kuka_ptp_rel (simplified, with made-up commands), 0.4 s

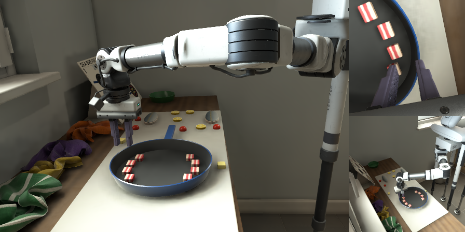R joints -57 101 97 92 79 83 -118, 778 105 87, 0 0 -100, 99 -11 0, 27. Torso joints 580. Base. Camera 538 806 391, 12 -94 -31, -99 -11 -6

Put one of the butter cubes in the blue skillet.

PTP_REL {A1 14.33, A2 -0.69, A3 0.69, A4 -7.54, A5 0.10, A6 0.63, A7 0.36}
